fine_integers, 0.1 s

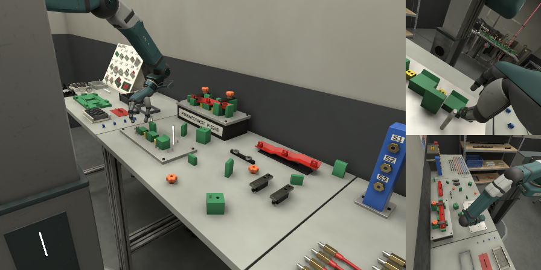R 147 -426 53, -23 18 -96, -2 98 19, 26, tips 15 18 124, 15 75 125, 6 44 74. Base. Camera -784 -6 445, 71 -57 -42, -62 -78 3
14692,-42551,5338,582,-28985,-2791,2638,1491,1802,12412,1531,7526,12535,641,4355,7379,0,0,0

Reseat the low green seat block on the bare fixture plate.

14600,-42604,4748,591,-28997,-2743,2700,1473,1783,12411,1558,7496,12539,642,4357,7374,13,0,-7
